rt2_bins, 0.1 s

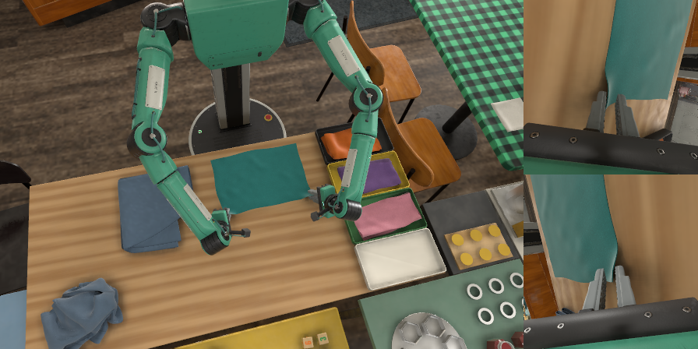R 628 -170 23, -62 28 -74, 76 -1 -65, 14. L 631 161 23, -62 -27 -74, -77 0 64, 14. Base. Camera 1044 -190 1293, -39 13 -91, 25 97 3

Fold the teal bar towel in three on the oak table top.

0 133 128 128 128 128 128 223 133 127 129 128 128 128 223 128 128 128
